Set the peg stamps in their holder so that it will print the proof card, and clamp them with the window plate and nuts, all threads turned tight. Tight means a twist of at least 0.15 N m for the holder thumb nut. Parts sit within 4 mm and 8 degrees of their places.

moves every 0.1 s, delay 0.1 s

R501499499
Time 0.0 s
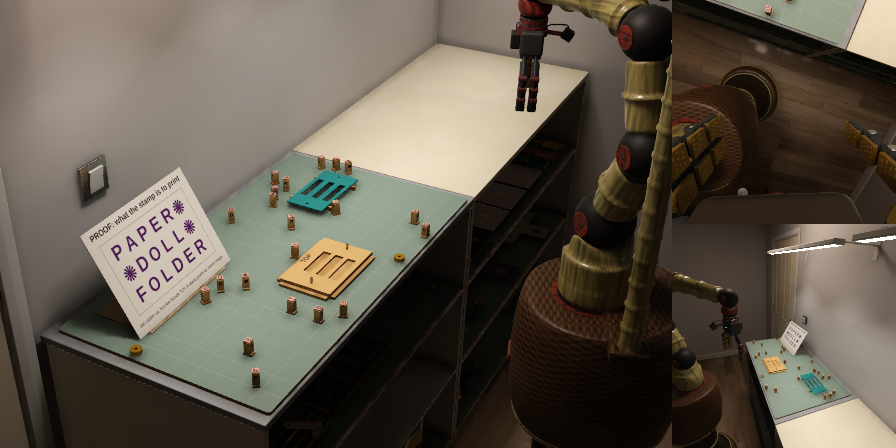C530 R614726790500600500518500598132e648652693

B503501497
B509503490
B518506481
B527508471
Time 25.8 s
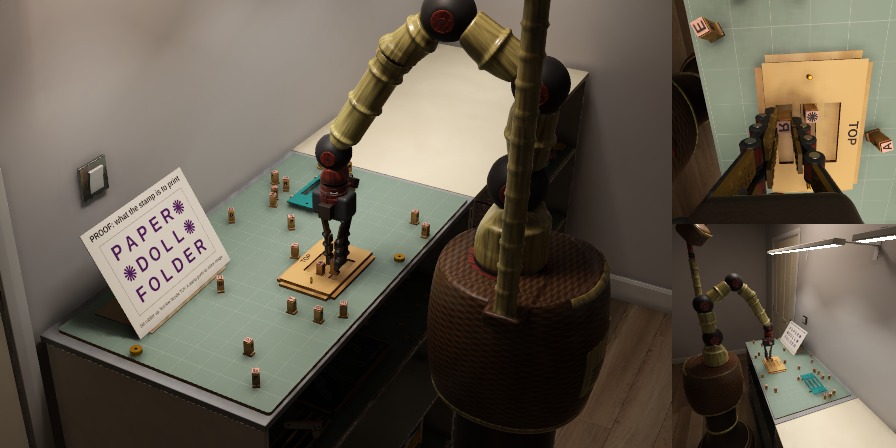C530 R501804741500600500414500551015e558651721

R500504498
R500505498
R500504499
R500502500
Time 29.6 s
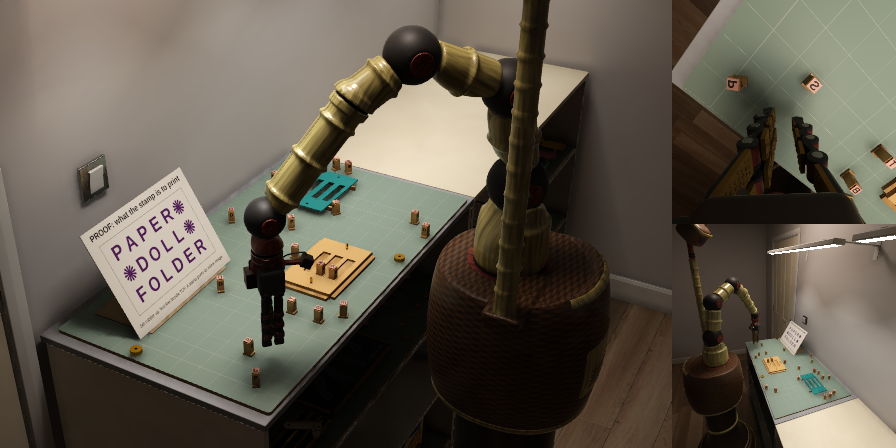C530 R466801662500600501477499597019e537660686

R488498471498509501500
R494498486498505501500
R499497495
hold
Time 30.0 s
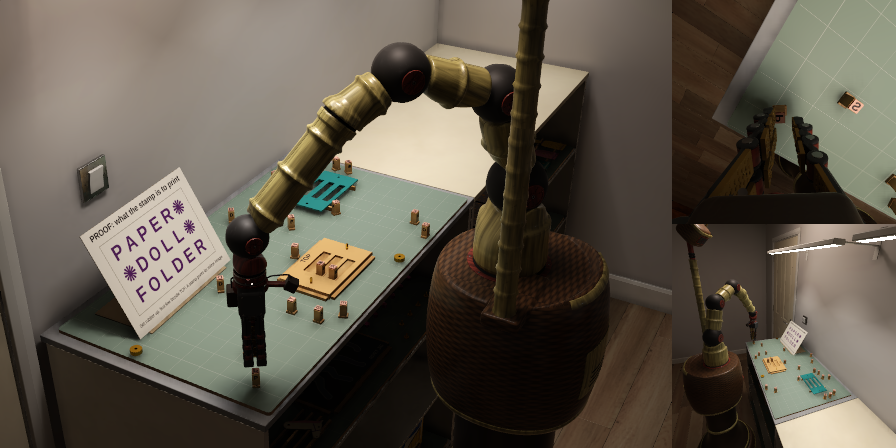C530 R460802649500600500491500600019e533664680

hold
hold
R503503499500502500507
R505507497500503500500
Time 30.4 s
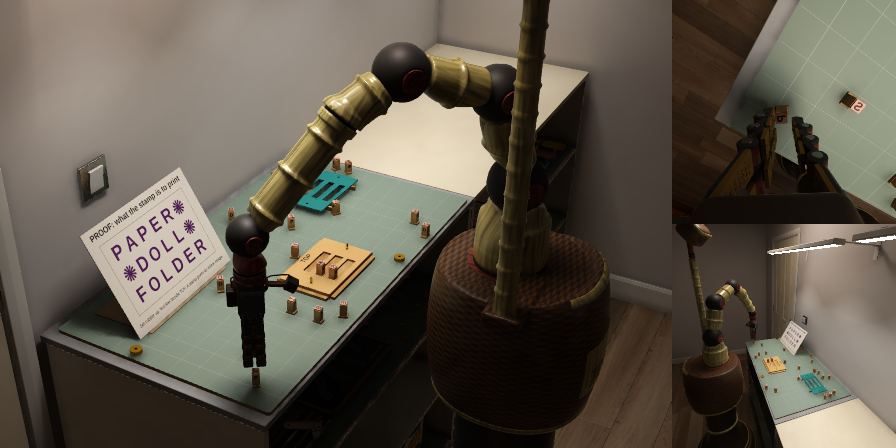C530 R460801648500600499492500600019e533664680

R505515498
R502519499
R501517501
R501511501
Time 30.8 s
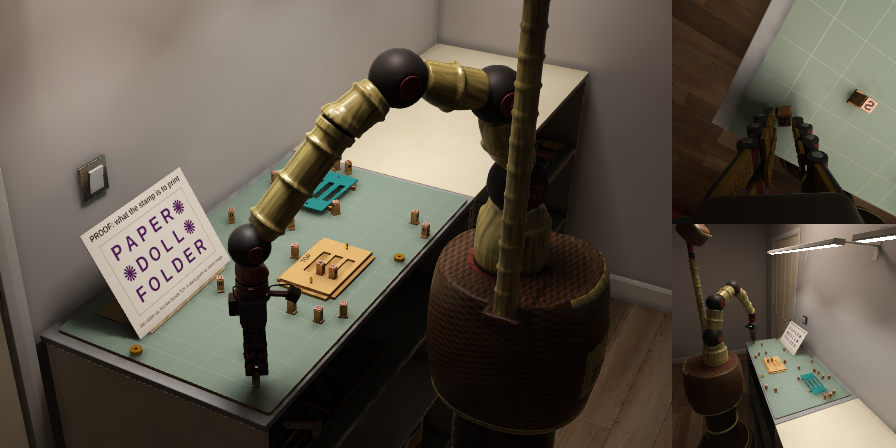C530 R461807647500600500494500600021e531667678

hold
hold
Re500509499
hold
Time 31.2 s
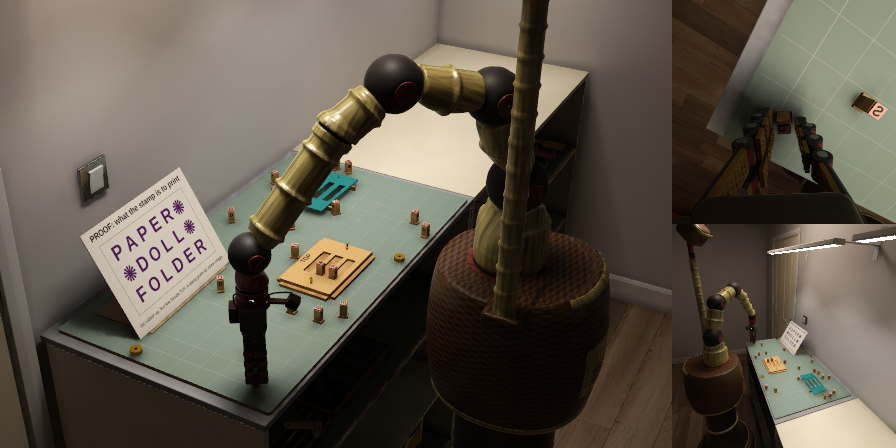C530 R460811647500600500494500600026e530668678

hold
hold
R501499500500500500484
hold
hold
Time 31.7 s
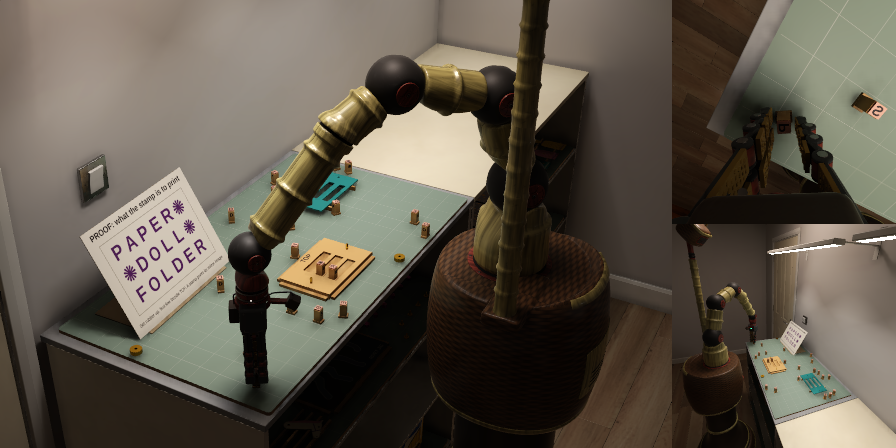C530 R460811647500600500494500600026e530669678

hold
R502498501
hold
hold
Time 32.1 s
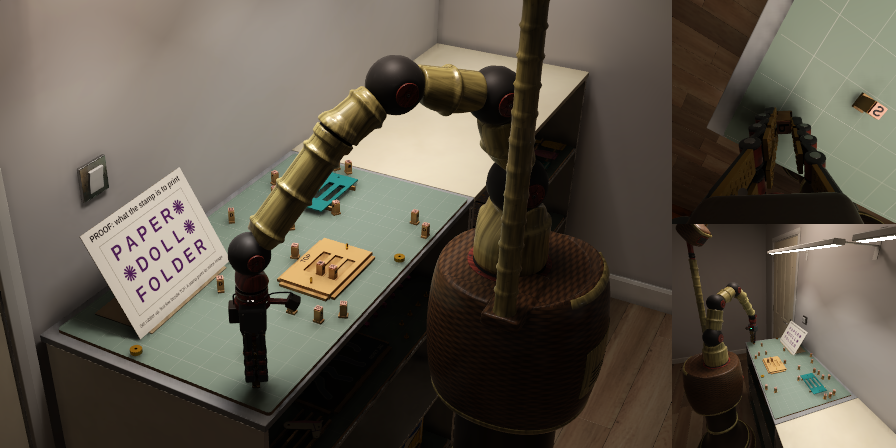C530 R460811647500600500494500600016e530669678

hold
R501495500500500500494
R501489500
R501477500
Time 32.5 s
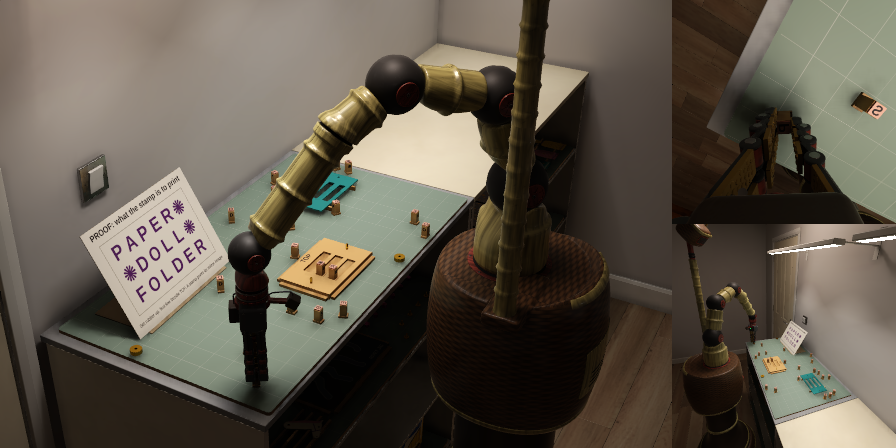C530 R460810647500600500494500600015e530669678

R502465501
R503462505501503500500
R505471512501507500500
R509484525500513500500
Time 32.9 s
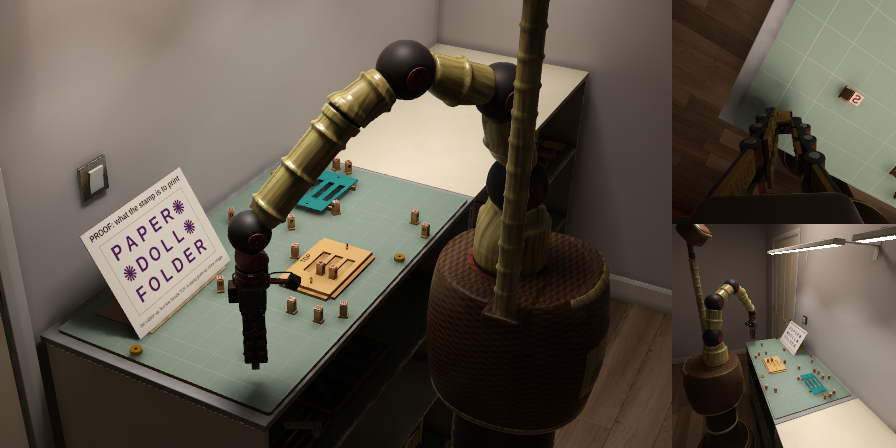C530 R461798648500600500497500600015e535663680

R513493541500522500500
R517497556500529500500
R521498565500534500500
R522497568501536500500
